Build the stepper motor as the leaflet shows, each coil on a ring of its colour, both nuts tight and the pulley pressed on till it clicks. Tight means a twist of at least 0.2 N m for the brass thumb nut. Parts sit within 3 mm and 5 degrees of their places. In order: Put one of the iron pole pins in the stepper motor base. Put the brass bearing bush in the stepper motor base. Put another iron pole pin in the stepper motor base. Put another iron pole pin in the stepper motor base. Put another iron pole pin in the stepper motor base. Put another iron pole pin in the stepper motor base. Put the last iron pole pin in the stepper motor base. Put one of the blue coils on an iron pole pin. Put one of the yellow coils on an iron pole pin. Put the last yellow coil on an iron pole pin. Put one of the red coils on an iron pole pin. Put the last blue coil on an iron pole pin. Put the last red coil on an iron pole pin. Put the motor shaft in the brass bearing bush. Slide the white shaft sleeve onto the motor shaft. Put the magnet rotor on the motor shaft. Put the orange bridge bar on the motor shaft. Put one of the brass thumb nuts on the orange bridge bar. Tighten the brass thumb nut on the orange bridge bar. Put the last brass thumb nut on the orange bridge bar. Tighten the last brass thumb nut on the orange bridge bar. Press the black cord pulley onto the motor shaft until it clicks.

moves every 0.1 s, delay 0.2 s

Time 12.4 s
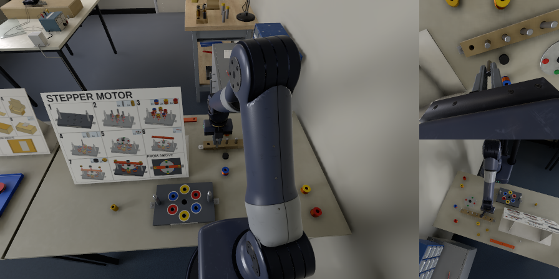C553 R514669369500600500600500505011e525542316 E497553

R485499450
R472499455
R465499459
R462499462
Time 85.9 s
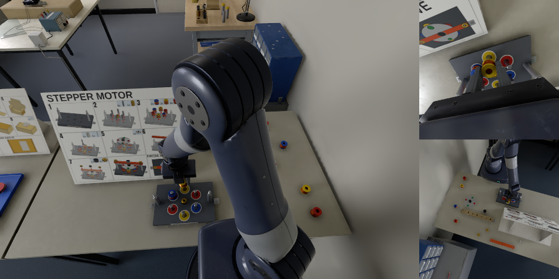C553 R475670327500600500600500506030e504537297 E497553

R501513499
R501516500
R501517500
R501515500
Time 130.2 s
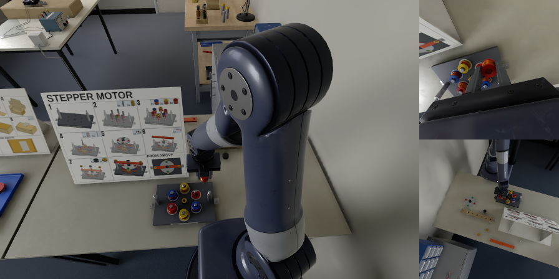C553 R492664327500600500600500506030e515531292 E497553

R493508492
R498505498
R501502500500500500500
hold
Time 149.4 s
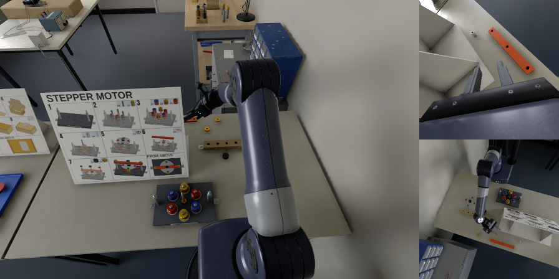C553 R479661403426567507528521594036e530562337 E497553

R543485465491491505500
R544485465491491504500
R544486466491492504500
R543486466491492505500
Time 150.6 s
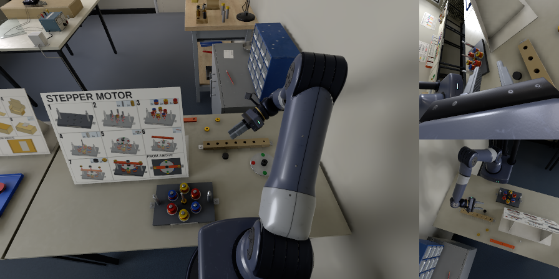C553 R523651368420550466495550586036e554559332 E497553

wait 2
R500500500
hold
R500500499
hold
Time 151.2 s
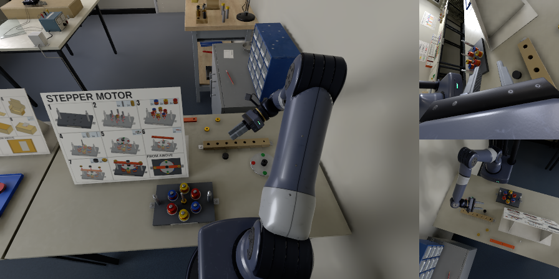C553 R523651368420550466495550586036e554559333 E497553

hold
B500501500
B500509500
B500523500
B499538500
R496500499500500500500 B498549500
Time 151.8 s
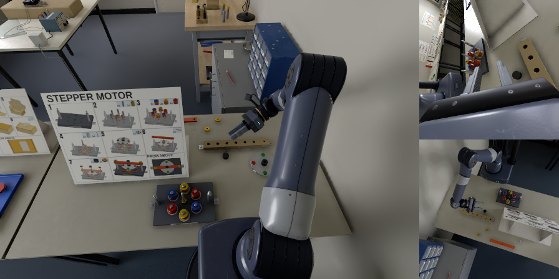C553 R522651368420550466494550586036e551559333 E496553

B498555500
B499555500
B499549500
B499540500
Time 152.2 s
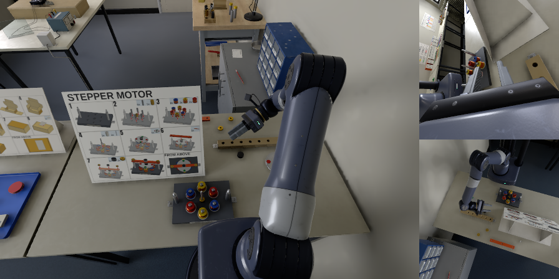C553 R523651368420550466494550586036e552559333 E497553

B499526500
hold
hold
hold
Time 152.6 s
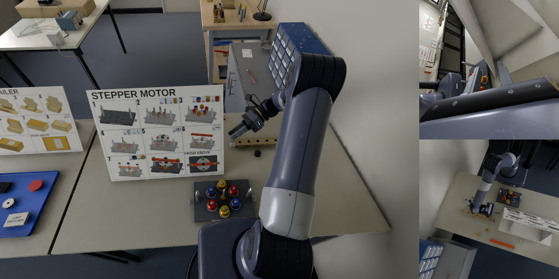C553 R523651368420550466495550586036e556559333 E497553

hold
R498500498
R493504493
R486508488
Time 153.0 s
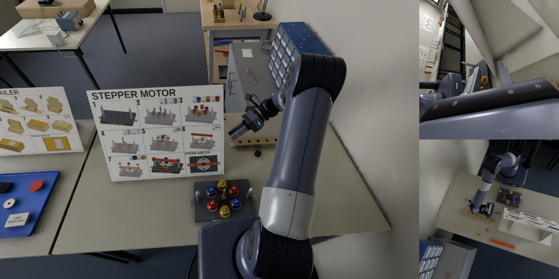C553 R523651368420550466494550586036e554560333 E497553

R481511486
R480512487
R481512489
R482511491
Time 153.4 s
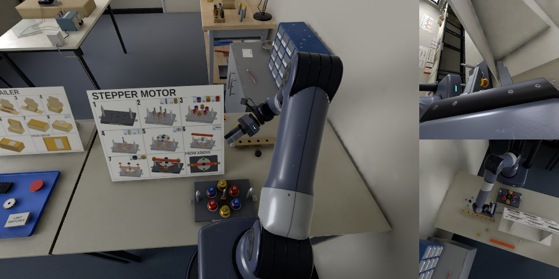C553 R516655364420550466494550586036e551559333 E497553

R488508493
R494504496
R498501498
hold
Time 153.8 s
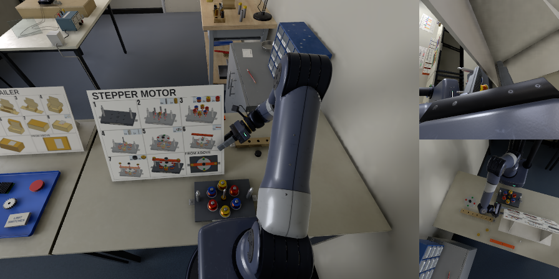C553 R510660361420550466494550586036e548560335 E497553

hold
R500499499500500500464
hold
hold
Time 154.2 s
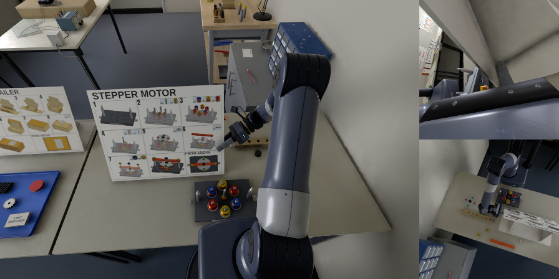C553 R509660361420550466494550586035e548560335 E497553

hold
hold
hold
R499499499
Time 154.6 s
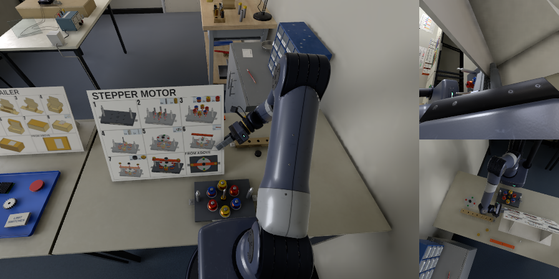C553 R509660361420550466495550586004e548560334 E497553

R492499497
R483499495
R478499493
R477499493
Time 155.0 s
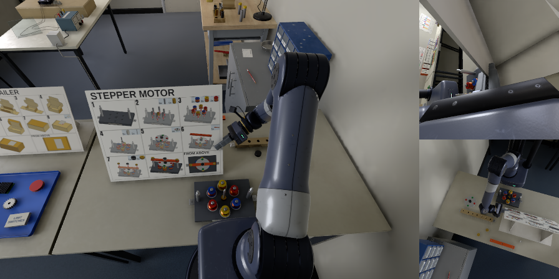C553 R505660360420550467495549587003e545559334 E497553

R477499493
R476499493
R476499493
R476499493
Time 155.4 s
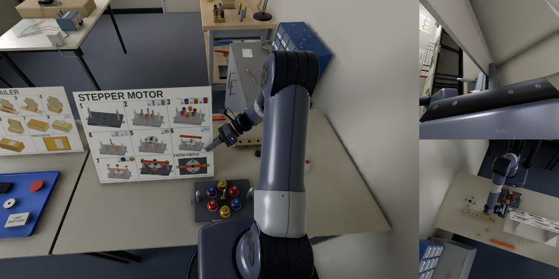C553 R495660358420550467495549587003e539558334 E497553

R477499493
R477499493
R477499493
R479500494
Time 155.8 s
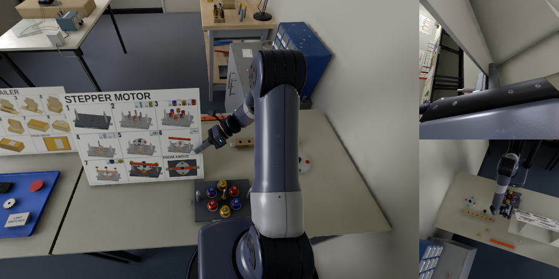C553 R484660356420550467495549587003e533557333 E497553

R486499495
R492499497499499500519
R497499498
hold
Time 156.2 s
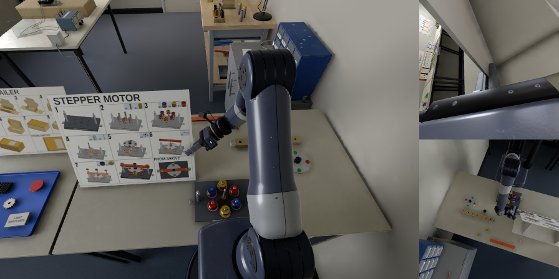C553 R478660354420550467495549587004e528556332 E497553

hold
hold
hold
R502499500500500500510
R509494503
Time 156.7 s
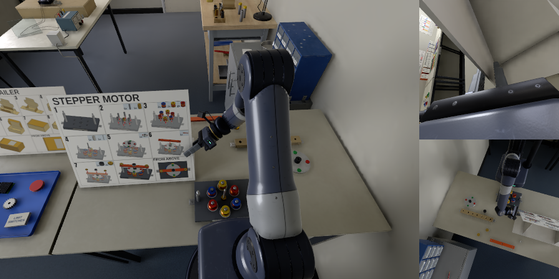C553 R477660354420550466494550586022e528557332 E497553

R517489506
R521487508
R520487508
R514490505
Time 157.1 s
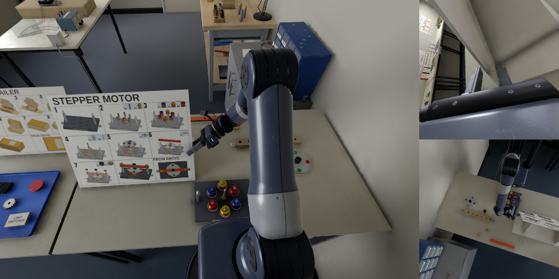C553 R482657356420550466495550586032e532555331 E497553

R507495502
R503498500
hold
hold
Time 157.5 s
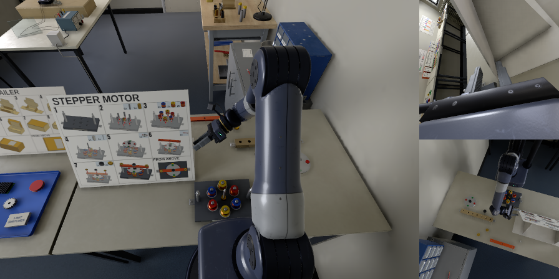C553 R487654358420550466495550586032e534554331 E497553

hold
R507499508501499499500
R514499520503497497500
R514502534506494495500
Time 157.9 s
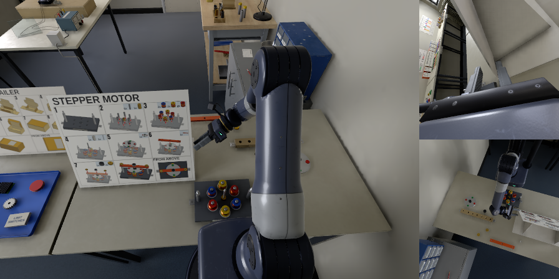C553 R488654360421551466494550587032e535554331 E497553

R508506544508492493500
R495511548511491492500
R483515546514489492500
R474518542515489493500
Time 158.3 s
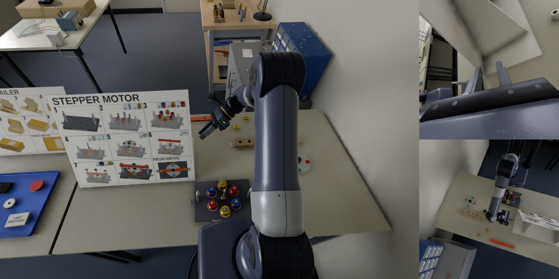C553 R491656377430562464489540591032e533561336 E497553

R469519539515490494500
R465519538516489496500
R464519537516489498500
R467519535515490499500
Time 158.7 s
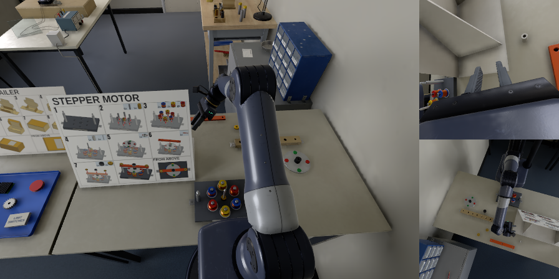C553 R479664396443575468475521595032e523574343 E497553

R469520532514491500500
R477519523511493501500
R485518515507495501500
R493513507504498501500
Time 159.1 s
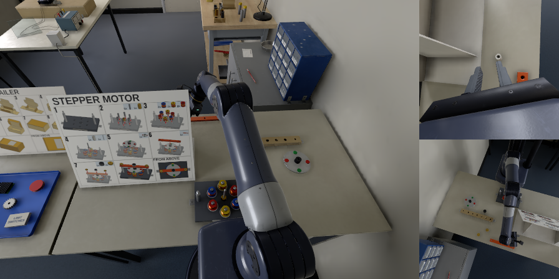C553 R467673409447581475463504593032e515590348 E497553

R498507502
R500501499501500500500
R501500499
hold
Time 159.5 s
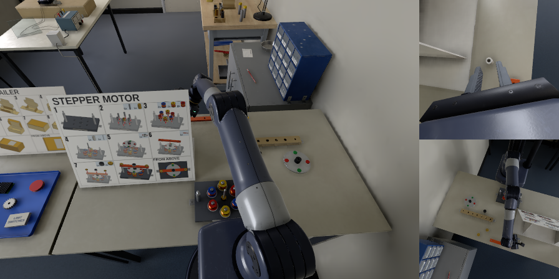C553 R464677411448582477460501592032e514595349 E497553

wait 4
R502498499
hold
hold
hold
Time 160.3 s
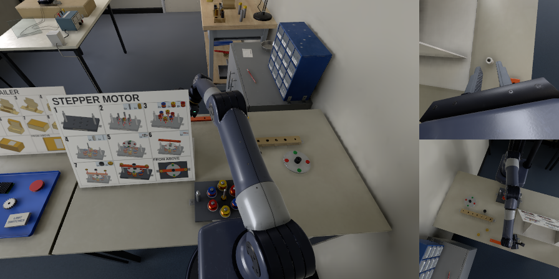C553 R465677411448582477460500592032e514595349 E497553

R495506496
R489513494
R487517493
R489515495
R493511496
